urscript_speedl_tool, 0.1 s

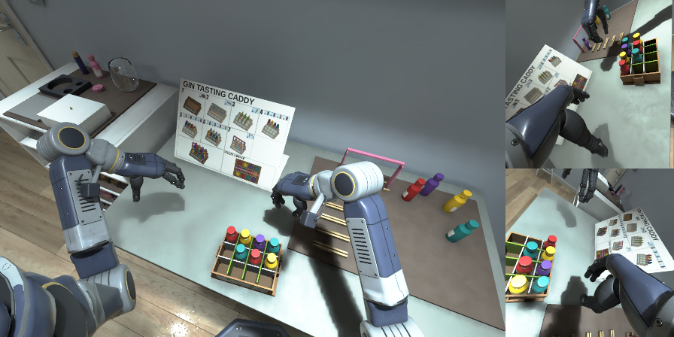R 93 553 315, 0 100 0, -75 0 66, 33, tips 14 23 124, 24 71 125, 6 71 126, -10 41 66, -21 39 60. L -249 528 351, 0 100 0, -92 0 -39, 96, tips 15 12 123, 21 -106 124, 4 -106 125, -13 -107 122, -28 -104 102. Base. Camera 711, 0 78 63, 100 0 0

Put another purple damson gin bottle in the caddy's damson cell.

speedl(in_tool([-0.211, -0.050, -0.012, 0.00, 0.01, -0.21]), a=5) # right
rq_move(168) # right
set_thumb([0.000, 0.000, 0.000]) # right
set_index([0.000, 0.013, 0.000]) # right
set_middle([0.000, 0.000, 0.000]) # right
set_ring([0.000, 0.000, 0.000]) # right
set_little([0.000, 0.000, 0.000]) # right
speedl(in_tool([0.001, -0.003, -0.001, 0.00, 0.00, 0.00]), a=5) # left
rq_move(0) # left
set_thumb([0.000, 0.000, 0.000]) # left
set_index([0.000, 0.000, 0.000]) # left
set_middle([0.000, 0.000, 0.000]) # left
set_ring([0.000, 0.000, 0.000]) # left
set_little([0.000, 0.000, 0.000]) # left
set_base([0.000, 0.000, 0.00])
